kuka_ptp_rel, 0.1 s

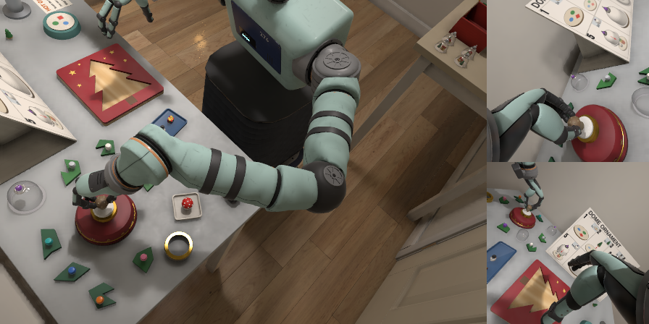R joints 132 72 -66 132 -129 117 -129, 459 -111 198, 0 0 -100, 100 0 0, 81, tips 13 -10 103, 18 89 104, 3 90 105. L joints 102 62 -61 86 103 -76 40, 694 155 92, 0 0 -100, -87 50 0, 15, tips 13 -25 104, 17 -53 106, 4 -53 106. Torso joints 76. Base. Camera 754 443 725, -45 -26 -85, -74 64 20

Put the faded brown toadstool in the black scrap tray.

L: PTP_REL {A1 0.10, A2 0.03, A3 0.04, A4 -0.10, A5 0.17, A6 -0.13, A7 -0.08}
L: GRIP(0.9)
